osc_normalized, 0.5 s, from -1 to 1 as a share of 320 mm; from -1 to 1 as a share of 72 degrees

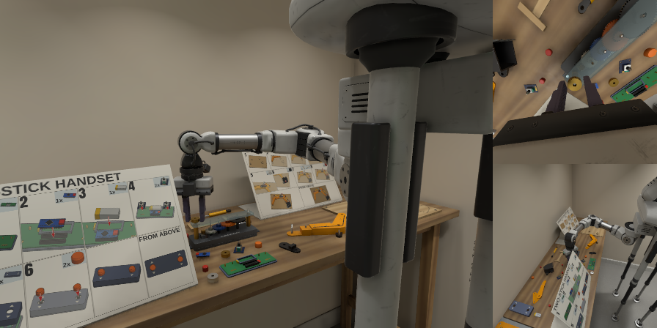R 676 215 92, 0 0 -100, -55 -83 0, 33. Base. Camera -88 438 379, 87 -46 -17, -47 -88 -3

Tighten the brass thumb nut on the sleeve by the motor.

[0.000, 0.000, 0.000, -0.001, 0.001, 0.766, 0.40, 0.000, 0.000, 0.000]
